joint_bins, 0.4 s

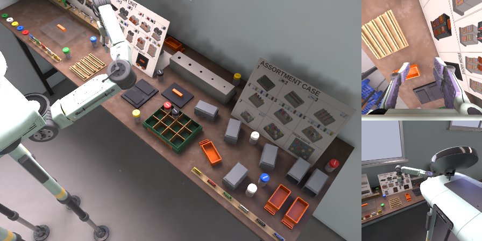R joints 26 105 -78 89 -75 102 -1, 726 182 141, 0 0 -100, 91 -40 0, 56. Torso joints 586. Base. Camera 127 -807 1143, 41 37 -83, 67 -74 0

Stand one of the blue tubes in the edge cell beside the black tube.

67 128 119 74 118 131 45 120 128 128 128 128
